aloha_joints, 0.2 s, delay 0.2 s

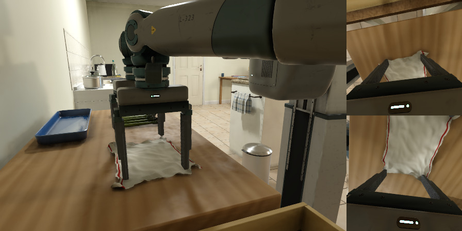R joints 91 -3 -95 79 -88 85 -30, 578 148 29, 0 0 -100, 93 37 0, 123. L joints 80 61 -81 114 86 -93 -27, 536 352 28, -1 0 -100, 98 18 -1, 115. Torso joints 676. Base. Camera 539 742 235, -10 -96 -24, -99 11 -2
[1.400, 1.061, -1.406, 1.993, 1.501, -1.624, -0.466, 0.90, 1.593, -0.058, -1.659, 1.378, -1.535, 1.487, -0.517, 0.96, 0.676, 0.000, 0.000, 0.000]

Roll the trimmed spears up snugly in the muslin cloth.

[1.408, 1.041, -1.402, 1.956, 1.507, -1.633, -0.603, 0.84, 1.597, -0.055, -1.654, 1.406, -1.535, 1.495, -0.782, 0.93, 0.676, 0.000, 0.000, 0.000]
